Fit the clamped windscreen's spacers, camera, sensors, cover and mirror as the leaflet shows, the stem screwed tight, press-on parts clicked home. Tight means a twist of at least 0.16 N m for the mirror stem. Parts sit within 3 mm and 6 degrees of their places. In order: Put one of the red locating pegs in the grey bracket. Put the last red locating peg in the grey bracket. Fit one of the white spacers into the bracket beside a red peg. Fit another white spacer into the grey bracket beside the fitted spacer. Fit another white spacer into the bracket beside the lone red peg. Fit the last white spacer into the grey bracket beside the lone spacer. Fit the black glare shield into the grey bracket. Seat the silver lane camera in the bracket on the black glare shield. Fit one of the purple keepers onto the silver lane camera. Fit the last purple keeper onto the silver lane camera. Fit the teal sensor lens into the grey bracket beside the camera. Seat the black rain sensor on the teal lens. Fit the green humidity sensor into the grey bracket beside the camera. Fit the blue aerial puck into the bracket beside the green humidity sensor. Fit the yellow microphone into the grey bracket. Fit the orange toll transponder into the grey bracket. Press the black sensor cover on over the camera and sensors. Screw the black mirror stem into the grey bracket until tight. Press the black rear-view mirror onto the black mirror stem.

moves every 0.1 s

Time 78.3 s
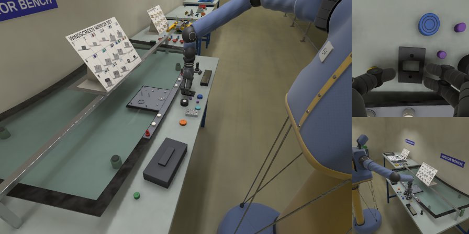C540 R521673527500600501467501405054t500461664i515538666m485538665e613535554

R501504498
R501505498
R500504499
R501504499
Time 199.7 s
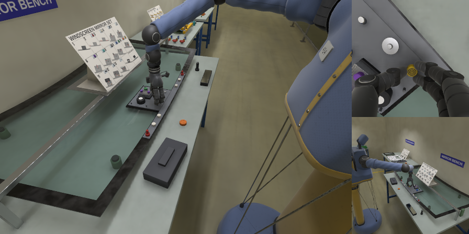C540 R473660480501600500544500410011t500482676i515517678m485516678e556530533

hold
R500499499500499500500
R500500499500499501500
R501502499
R501504499
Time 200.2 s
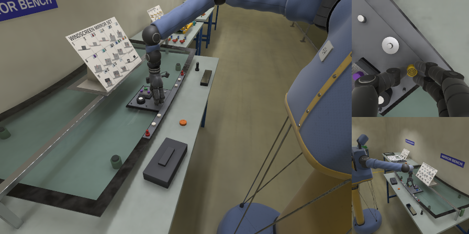C540 R473660480500600500545500411011t500482676i515517678m485516678e557530533

R501504499
R501504499
R500504499
R500505499
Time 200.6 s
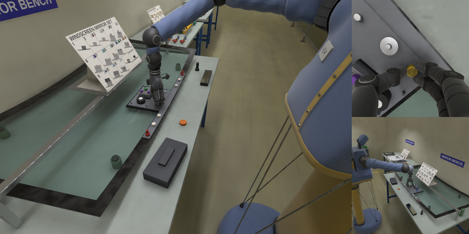C540 R473663481500600500545500411011t500482676i515517678m485516678e556531533

R501504499
R501503499
R501503499
R501499499
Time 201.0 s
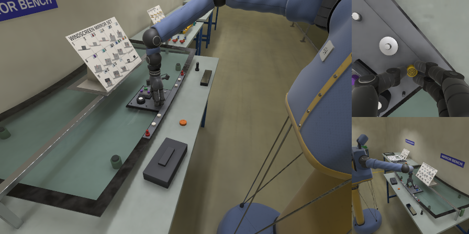C540 R473664480500600500545500411011t500482676i515517678m485516678e556532533

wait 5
Rt500506498i500494498m500496499
Rt500502500i500498500m500499500
Rt500499500i500501500m500501500
Rt500498500i500502500m500502500
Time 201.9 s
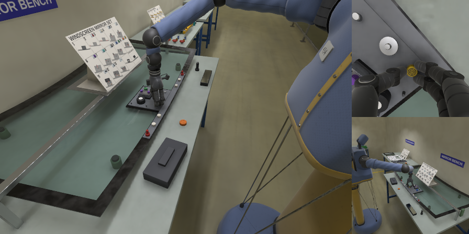C540 R473663481500600500545500411014t500481676i515518678m485517678e556532533

Rt500497500i500504500m500503500
Rt500495500i500505500m500506500
Rt500485500i500515500m500516500
Rt500480500i500519500m500520500
Rt500481500i500519500m500519500
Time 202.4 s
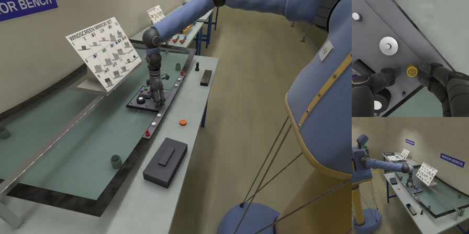C540 R473664481500600500545500411040t500468676i515530678m485530678e556532533

Rt500486500i500513500m500513500
R501497498t500500501i500508500
R503490497t500506501i500502500m500503500
R506482494501500500500i500495500m500497500
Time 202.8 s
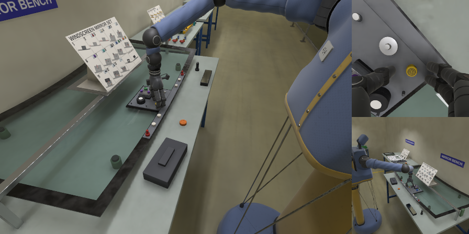C540 R473662480500600500545500411060t500460677i515542678m485542678e557531533

R515481487t500504500i500493501m500493501
R524486479i500493501
R533494473500500499500i500496500m500495500
R536500469e504503503
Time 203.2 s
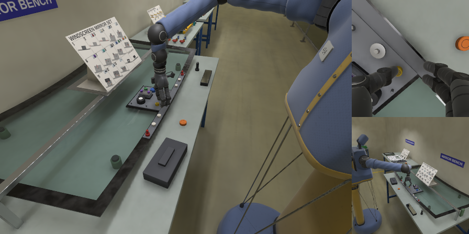C540 R482657473500600501545501411049t500464677i515535678m485536678e560530535

R537505469e503504502
R537507469e502506501
R537509469
R536510469
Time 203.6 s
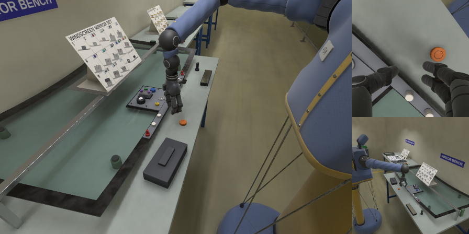C540 R497660460500600501545501411048t500464677i515534678m485535678e561532536

R535512471
R530512475
R520511482
R512510489
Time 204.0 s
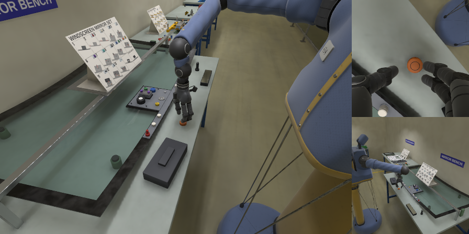C540 R510665450500600501545501411048t500464677i515534678m485535678e559537535

R505505495e500502500
hold
hold
hold
R501499499
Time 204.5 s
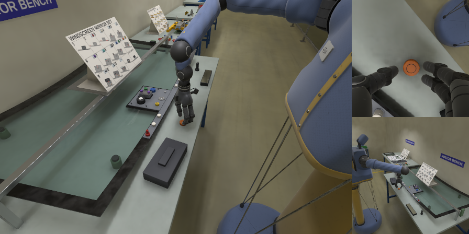C540 R511667449500600500545500411048t500464677i515534678m485535678e559537534

R500501499500501500500
R500502499
R500503499
R501504499500500501500
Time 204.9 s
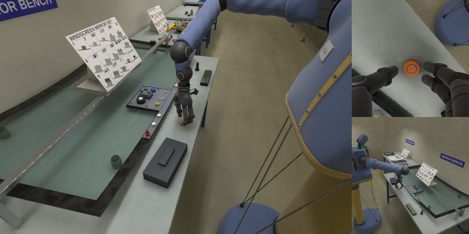C540 R510668449501600500544500410048t500464677i515534678m485535678e559538534

R501505499
R501505499
R501505498
R501505498
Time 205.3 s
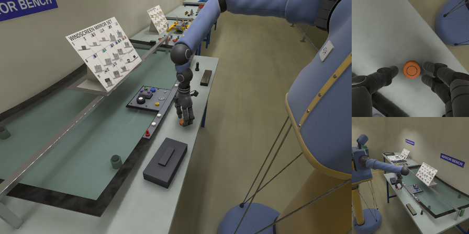C540 R511671449500600500544500410048t500464677i515534678m485535678e559540534

R501503499
hold
hold
R501499499
hold
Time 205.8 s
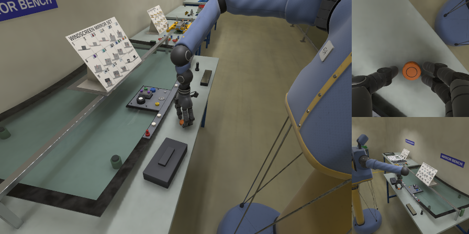C540 R511672449500600500544500410048t500464677i515534678m485535678e559540534

R500499499t500505500i500495500m500495500
hold
Rt500505500m500495500
Rt500505500i500495500m500495500
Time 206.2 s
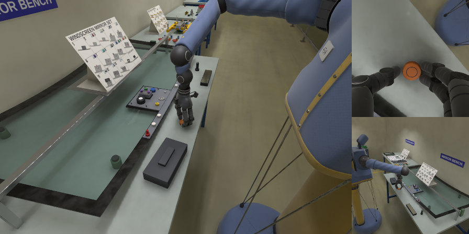C540 R510672449500600500544500410038t500469677i515530678m485530678e559541534

Rt500505500m500495500
Rt500505500i500495500m500495500
Rt500501500i500495500m500500501
Rt500503499i500499500m500498500
Rt500507497i500496498m500495498
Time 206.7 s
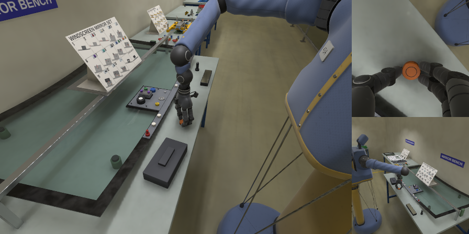C540 R510672449500600500544500410033t500472677i515526678m485527679e559541534

Rt500509497m500494498
Rt500507498
Rt500507498i500495499
hold
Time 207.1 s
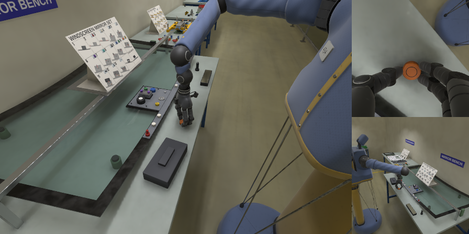C540 R510672449500600500544500410031t500473676i515527678m485527678e559541534

Rm500494498
hold
R500496501t500508498i500494498
R498490507
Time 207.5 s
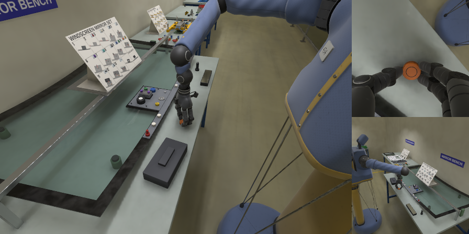C540 R510672449500600500544500410031t500473676i515526678m485526678e559540534

R494484516
R488482529i500494499
R484484540m500493499e523485514
R481486545t500509497m500493498
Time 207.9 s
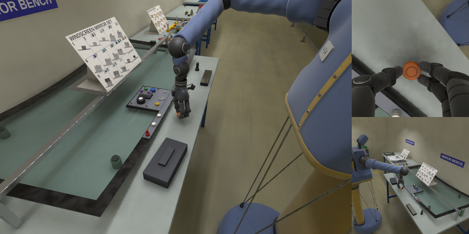C540 R506666461500600500544500410030t500473676i515526678m485526678e566535539

R481487546
R481488547
R481489547i500493498
R481489547e515493507
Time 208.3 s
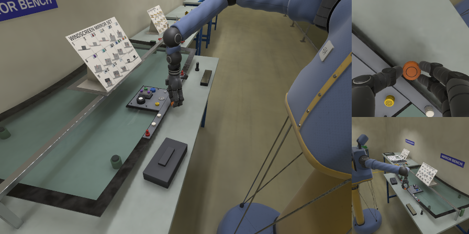C540 R497662481500600500544500410030t500473676i515526678m485526678e575532543

R480489547t500510497e510493505
R480490547e508495504
R481492547e506497503
R482494545e503498502
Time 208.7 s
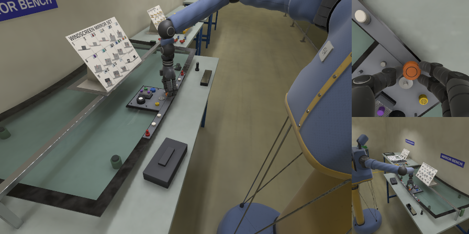C540 R489658502500600500544499410030t500474676i515526678m485526678e579529545

R484496539e500499501
R489501527e497500499
R494503515e497504499
R498502505e498505500
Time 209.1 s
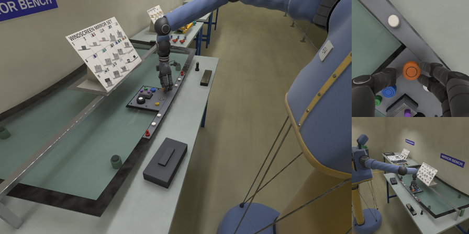C540 R484659515500600500544500410030t500474676i515526678m485526678e579529545

Re498502501
hold
hold
hold
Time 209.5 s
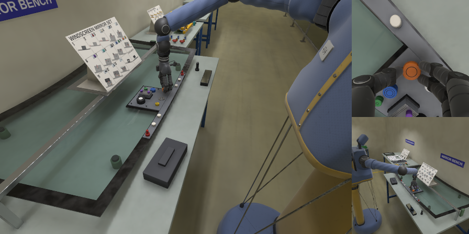C540 R484659515500600500544500410030t500474676i515526678m485526678e579529545

hold
R500499499
R500500499500499500500
R500501499
R501503499
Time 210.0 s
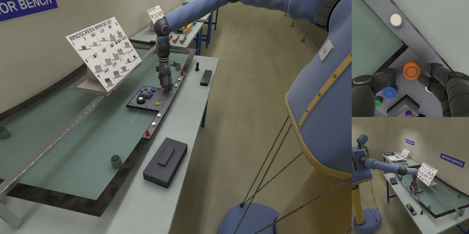C540 R483660515500600500545500411030t500474676i515526678m485526678e578529545

R501504499
R501504499
R501504498
R501504498
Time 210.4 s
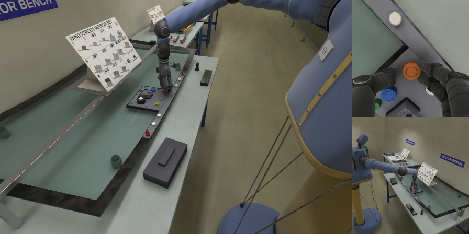C540 R483662515500600500545500411030t500474676i515526678m485526678e578530544

R501504499
R501504499
hold
R501498499
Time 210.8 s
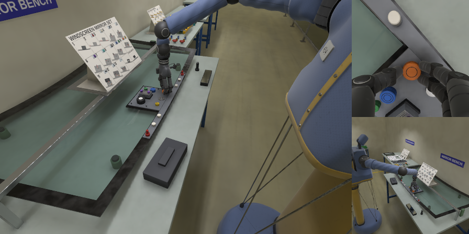C540 R483663515500600500545500411030t500474676i515526678m485526678e577531544

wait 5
Rt500506499i500495499m500495499
Rt500501500i500499500m500499500
Rt500499500i500501500m500501500
Rt500498500i500502500m500502500
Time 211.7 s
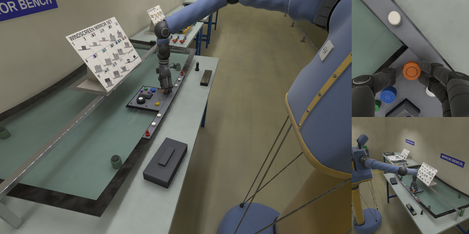C540 R483663515500600500545500411033t500472677i515528678m485528678e578530544

Rt500497500i500504500m500503500
Rt500496500i500504500m500504500
hold
Rt500497500
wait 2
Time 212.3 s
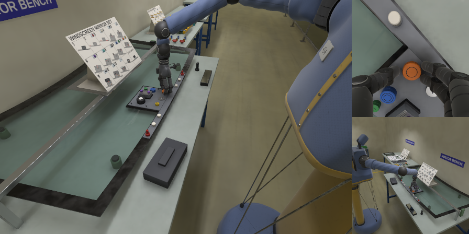C540 R484663515500600500545500411042t500467677i515532678m485532678e578531544

R501496498
R501489493500499500500
R501483485500497500500
R502482471500495499500
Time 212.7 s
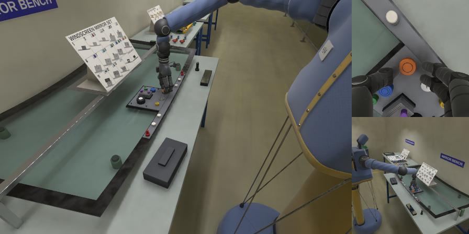C540 R484659511500600500547500412042t500467677i515532678m485532678e578529545

R503485458500494499500
R502488449500493500500
R503492448500492500500
R503495447500492500500
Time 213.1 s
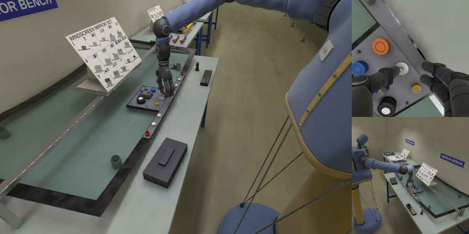C540 R485655491500600501556500417042t500467677i515532678m485532678e572528542

R503497448500493500500e476496488
R503497446500493499500
R504496447500492499500
R504497446499492500500
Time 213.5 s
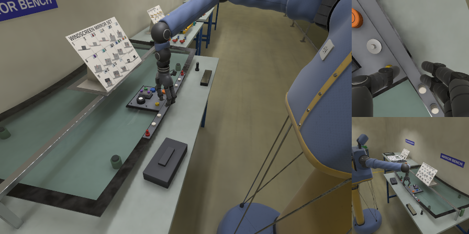C540 R486654469500600501565500424042t500467677i515532678m485532678e561527536

R504497448499493500500
R504497447500493500500
R503498446500492500500
R503498446500492499500e467499476
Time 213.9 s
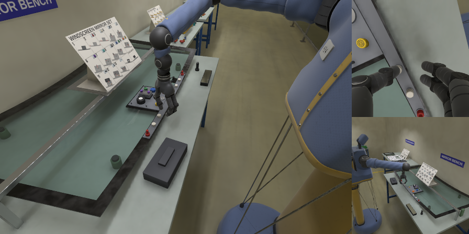C540 R487654447500600501573500432042t500467677i515532678m485532678e549529528

R503497447500492499500e467497475
R503496447500493500500e468499474
R504497447499493500500e471502473
R504498447499492500500
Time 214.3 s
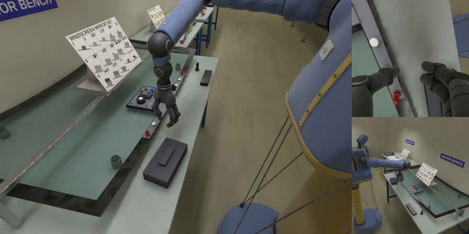C540 R488653425500600501580500440042t500467677i515532678m485532678e534528515

R503498447500492500500
R503497446500492500500
R503498447500493500500
R504498447500493500500e468480457
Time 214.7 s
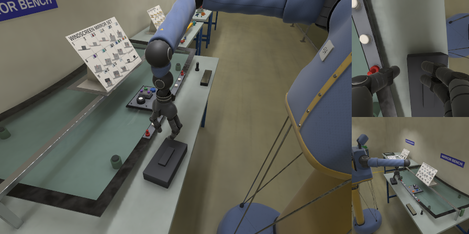C540 R489653403500600501586500449042t500467677i515532678m485532678e521530500

R504499448500493500500e469480454
R503499450500493500500e475493461
R504504456499493500500e482509469
R502505470499495500500e486507477
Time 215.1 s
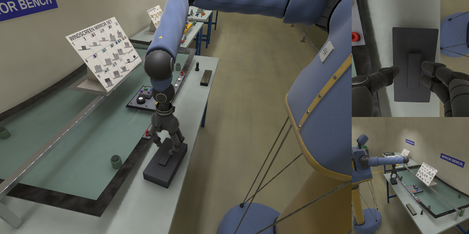C540 R490654383500600501591500458042t500467677i515532678m485532678e509525482

R501507482e493508487
R500503491500499500500
hold
hold
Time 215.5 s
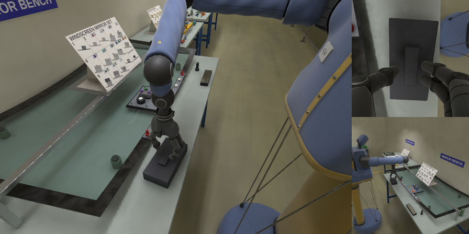C540 R490655380501600501591500460042t500467677i515532678m485532678e507527477

hold
R501504499499500500500
R502510500498500501500
R502512501
R501510500
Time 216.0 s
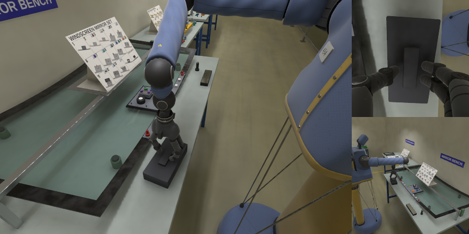C540 R490659381500600499591500460042t500467677i515532678m485532678e507530479

R500505499
hold
R501499499
hold
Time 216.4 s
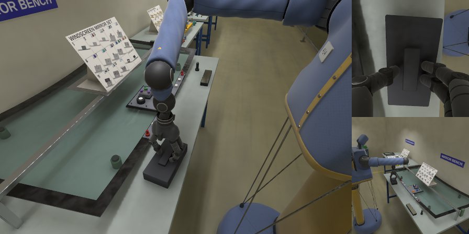C540 R490661381500600499591500460042t500467677i515532678m485532678e507531479

hold
hold
Rt500505500i500495500m500495500
hold
Rt500505500i500495500m500495500
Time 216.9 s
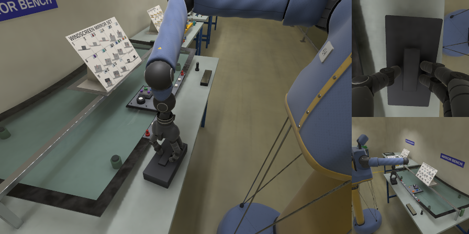C540 R490661381500600499591500460036t500470677i515529678m485529678e508531479

Rt500505500i500495500m500495500
Rt500505500i500499500m500499500
Rt500501500i500499500m500499500
Rt500506498i500495499m500495499
Rt500511496i500490497m500490497
Rt500515494i500488496m500488496
Rt500514495
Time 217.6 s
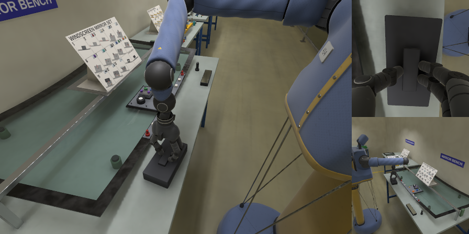C540 R490661381500600499591500460028t500475676i515526678m485526678e508531479

Rt500515495i500488496m500488496
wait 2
R500487499501499500500
R500475500
R499463504
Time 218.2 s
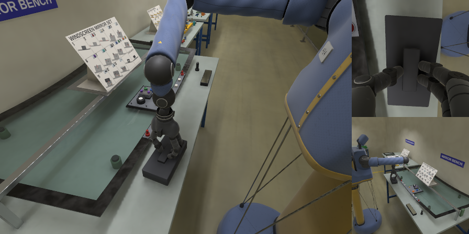C540 R490654381500600500592500460028t500475676i515525678m485526678e508528479

R498458511500499499500e509471515
R494458520e513470520
R492464530501499500500e517470526
R489474539501498500500e521462528
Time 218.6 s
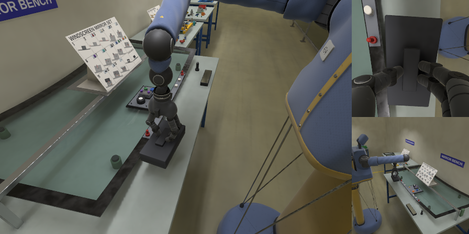C540 R487639391500600500592500462028t500475676i515525678m485526678e513516487

R486480546e524465529
R484486549500499499500e526480533
R484492551500499500500e527494536
R485497552500498500500e526499533
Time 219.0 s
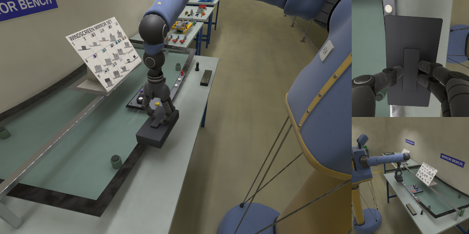C540 R480635413500600500593500464028t500475676i515525678m485525678e523506500

R485498552e525500530
R485498551501499500500e525500529
R485499550501498500500e523500525
R485499550e523499524
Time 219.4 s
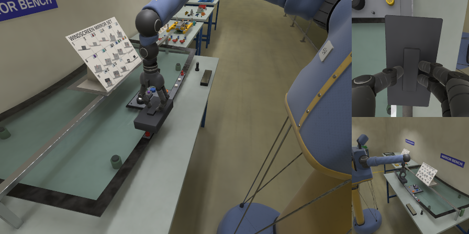C540 R474635435501600499594499466028t500475676i515525678m485525678e534505512

R484498551500499501500e523500523
R485498552501499501500e521501520
R485498552501498500500e519504518
R485498551e518511518
